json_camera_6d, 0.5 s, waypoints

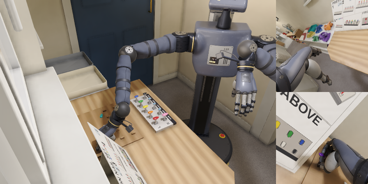R -153 278 1094, 0 81 59, -86 30 -42, 4, tips 17 33 106, 19 59 108, 6 44 74, -10 40 66, -22 39 59. L 402 47 929, 2 80 59, 18 -59 79, 96, tips 15 12 123, 21 -106 124, 4 -106 125, -13 -107 122, -28 -104 102. Base. Camera 873, -2 -80 -59
{"right": {"position": [-0.153, 0.278, 1.094], "rotation": [0.518, 0.501, -0.694, -0.856, 0.304, -0.419], "gripper": 0.004, "thumb": [0.017, 0.033, 0.106], "index": [0.019, 0.059, 0.108], "middle": [0.006, 0.044, 0.074], "ring": [-0.010, 0.040, 0.066], "little": [-0.022, 0.039, 0.059]}, "left": {"position": [0.402, 0.047, 0.929], "rotation": [-0.983, -0.093, 0.158, 0.183, -0.586, 0.789], "gripper": 0.096, "thumb": [0.015, 0.012, 0.123], "index": [0.021, -0.106, 0.124], "middle": [0.004, -0.106, 0.125], "ring": [-0.013, -0.107, 0.122], "little": [-0.028, -0.104, 0.102]}, "base": [0.000, 0.000, 0.000]}

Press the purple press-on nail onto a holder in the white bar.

{"right": {"position": [-0.153, 0.268, 1.085], "rotation": [0.517, 0.501, -0.694, -0.856, 0.304, -0.419], "gripper": 0.000, "thumb": [0.018, 0.035, 0.105], "index": [0.019, 0.055, 0.106], "middle": [0.007, 0.044, 0.071], "ring": [-0.010, 0.040, 0.063], "little": [-0.021, 0.039, 0.056]}, "left": {"position": [0.402, 0.047, 0.929], "rotation": [-0.983, -0.093, 0.158, 0.183, -0.586, 0.789], "gripper": 0.096, "thumb": [0.015, 0.012, 0.123], "index": [0.021, -0.106, 0.124], "middle": [0.004, -0.106, 0.125], "ring": [-0.013, -0.107, 0.122], "little": [-0.028, -0.104, 0.102]}, "base": [0.000, 0.000, 0.000]}
